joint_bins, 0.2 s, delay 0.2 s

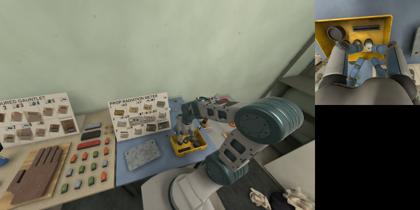R joints 77 -88 -4 137 0 46 -32, 346 -114 88, 1 1 -100, 74 68 1, 38, tips 0 -29 157, 28 0 157, 0 29 158, -28 0 157. Torso joints 588. Base. Camera 20 142 721, 71 -19 -68, -25 -97 0

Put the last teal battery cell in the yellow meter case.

120 152 148 98 128 139 98 61 128 128 128 128 128 128 128 128 128 128 128 128 128 128 128 128
